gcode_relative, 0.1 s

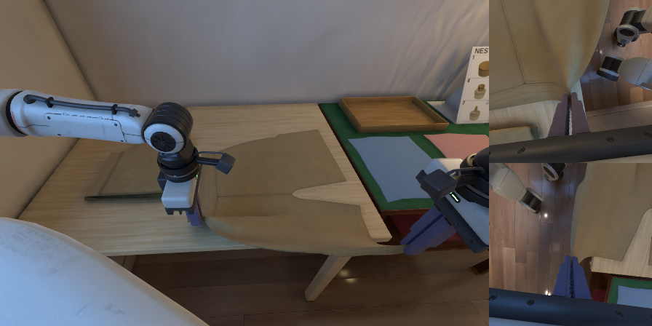R 448 -150 930, -1 0 -100, 87 49 -1, 3. L 327 268 871, 0 0 -100, -87 -49 0, 5. Base. Head 29 45. Camera 142 39 1324, 62 34 -70, 48 -88 0

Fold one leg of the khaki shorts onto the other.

T1 G91 G1 X8.3 Y5.3 Z9.9 A-0.2 B-0.1 C0.2 S5.7
T2 G91 G1 X4.4 Y2.2 Z4.9 A0.0 B0.0 C0.0 S0.0
